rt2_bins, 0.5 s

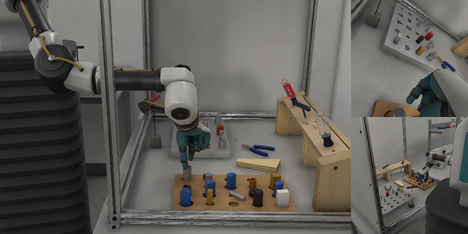R 426 -465 854, 0 1 -100, 54 84 0, 21, tips 15 22 124, 15 71 125, 7 44 74, -10 40 66, -21 39 60. Base. Camera 170 -1442 1315, 21 92 -32, 97 -22 -1

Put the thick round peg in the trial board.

0 126 128 121 126 127 128 199 128 128 128 128 128 128 128 128 128 128 128 128 128 128 128 128 128 128
